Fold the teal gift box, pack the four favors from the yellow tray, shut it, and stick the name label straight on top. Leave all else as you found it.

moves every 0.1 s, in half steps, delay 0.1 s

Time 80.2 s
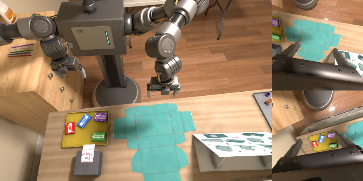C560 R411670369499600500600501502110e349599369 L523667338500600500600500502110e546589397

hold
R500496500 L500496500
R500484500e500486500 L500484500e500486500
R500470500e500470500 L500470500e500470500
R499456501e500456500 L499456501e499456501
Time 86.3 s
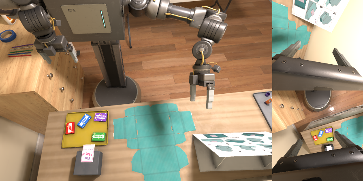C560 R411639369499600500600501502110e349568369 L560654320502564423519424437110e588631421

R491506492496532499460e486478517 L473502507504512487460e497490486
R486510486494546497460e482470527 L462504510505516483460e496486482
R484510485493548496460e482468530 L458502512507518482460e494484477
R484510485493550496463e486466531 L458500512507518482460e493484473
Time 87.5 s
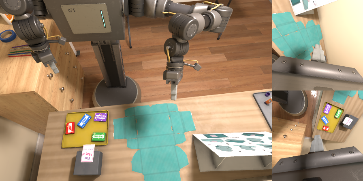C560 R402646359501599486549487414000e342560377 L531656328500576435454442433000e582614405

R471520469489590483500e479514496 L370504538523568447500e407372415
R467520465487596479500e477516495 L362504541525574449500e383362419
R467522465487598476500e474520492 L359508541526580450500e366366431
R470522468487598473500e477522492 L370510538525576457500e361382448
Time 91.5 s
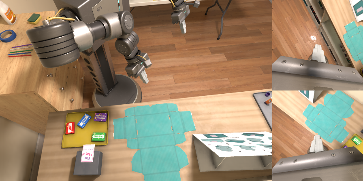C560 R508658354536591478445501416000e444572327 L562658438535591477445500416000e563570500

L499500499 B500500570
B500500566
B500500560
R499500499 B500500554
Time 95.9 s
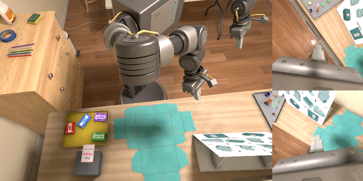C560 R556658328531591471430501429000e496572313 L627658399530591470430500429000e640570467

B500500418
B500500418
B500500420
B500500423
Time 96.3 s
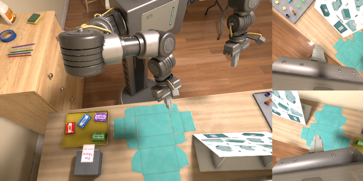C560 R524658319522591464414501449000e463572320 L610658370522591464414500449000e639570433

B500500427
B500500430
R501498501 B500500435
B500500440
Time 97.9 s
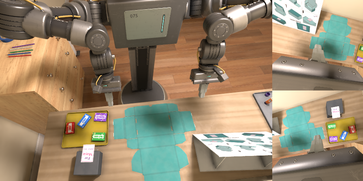C560 R465658323504590458400501492000e407572354 L565658332504591458400500492000e616570372

R504528487 L500528486
R512558470503500500500 L503560472503500500500
R516594449506498500500 L505596452506500500500
R519616432506498500500e526590447 L505618438506498500500e492590445
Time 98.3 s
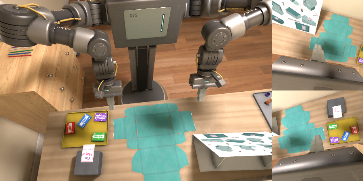C560 R467666320504591459400501492000e409577351 L565666329504591459400500492000e616575369

R519630429506498500500e531598449 L505632432504498501500e490598448
R519632432506498500500e533604454 L504630433504500501500
R519632435e535606461 L506630436504500501500
R519634438503500500500e536606468 L505630438504500501500
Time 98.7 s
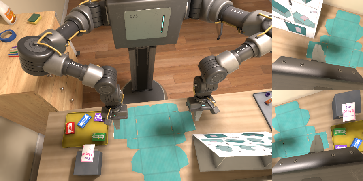C560 R470693305504593464400501491000e415596340 L566693315504593464400500491000e613594358

R515634448503500500500e534604477 L506632445
R508634457503498500500e532598484 L507630456501500501500
R501608476 L504606476
R498570490 L501570493
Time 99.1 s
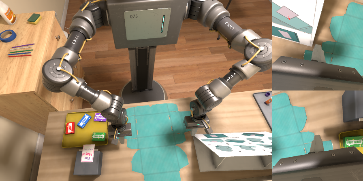C560 R473721295504594466401500490000e422618335 L567720304503594467400500490000e609616352

R500538500 L501536501
R500518503 L500516503
L500506500
R500502500 L499504499
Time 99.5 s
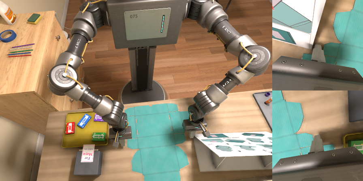C560 R473728295504594466401501490000e424625335 L567727304503594466400500490000e608624351

hold
hold
hold
hold
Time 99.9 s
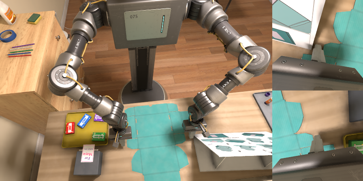C560 R473728294504594466401501490000e424626335 L567728304503594466400500490000e608624351

R500514503 L496514501
R500528503 L492526500
R503526503 L490526502
R506514503 L492516500
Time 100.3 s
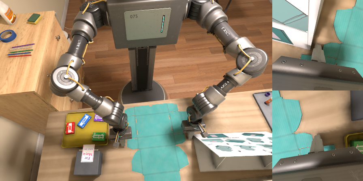C560 R473732295504594466401501490000e424628335 L566731304503594466400500490000e607626351

R509510503 L493510501
R509508503 L492508500
R517506503 L484506499
R525504503 L475506497
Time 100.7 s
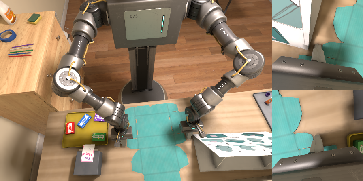C560 R474733295504594465401500490000e425630335 L565733304503594465400500490000e605628350

R525496503 L477498495
R513488498 L484488496
R514478500 L484478496500500503500
R517470503 L483472500
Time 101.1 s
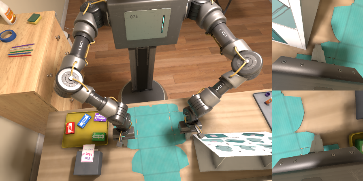C560 R476732295502594465400499490000e428629334 L563732304505594466401501490000e603628349

R521468504 L479470499
R518474501 L480474500e494478497
R500492497503500489500 L499490501500500511500
R479510496503500480500 L518508504499500518500
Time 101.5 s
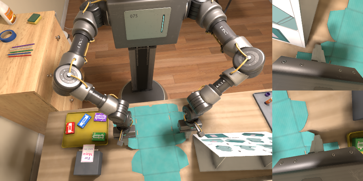C560 R477726295503594465401500490000e428625334 L561726304504594466401501490000e602624349

R477528497503500477500 L523526503499500521500
R489530497503500480500 L511530503497500520500
R501526501501500487500 L500526503497500514500
R507512501500500494500 L494516500499500504500
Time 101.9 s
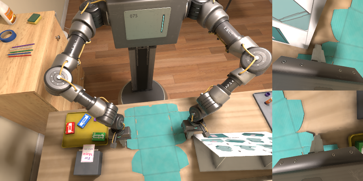C560 R474731295516593467401514491000e417630336 L564731304492593465401487490000e612628353

R516494504501500493500 L493510499500502497500
R524478504501500487500 L494506497501502493500
R533468504500500489500e499484499 L496504499500500494500
R548464505e521480493
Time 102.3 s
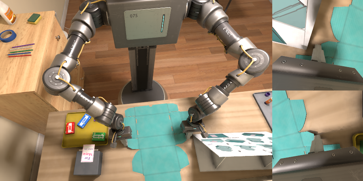C560 R477729295522592467402520491000e415631337 L564733304494593465401490490000e611629353

R571468508501498496500e542482488
R589478509e558494487 L496504499
R591504510e572508486
R571518505
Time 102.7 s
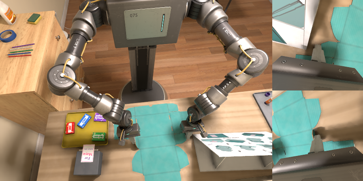C560 R490724297524592468403522490000e422627335 L563733304494593464401490490000e610629353

R554528505
R535530504
R518524501 L497504497
R506516500
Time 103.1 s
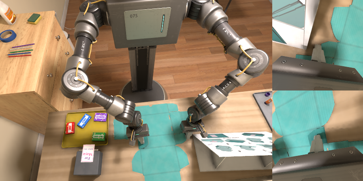C560 R500729298524592468403522490000e433631334 L563733304494593465401490490000e610629353

R500512500
R497512500
R499512499
R499510499 L496500499500500503500
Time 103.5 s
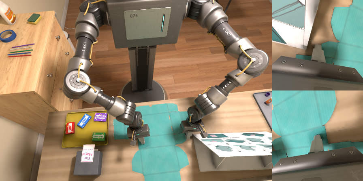C560 R501731298524592468403522490000e434633334 L563733304494593465401490490000e610629353

R499510499 L487490496499500513500
L479476496497500520500
L466464495497500517500
R501510499 L450460493
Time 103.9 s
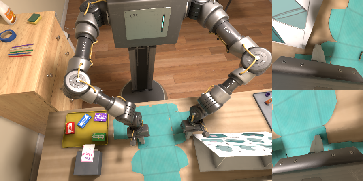C560 R500731298524592468403522490000e434633334 L562730304487592464402482490000e613629354

L428464491500502506500e463480481
L415480490e445486474
L418502487
L433516488
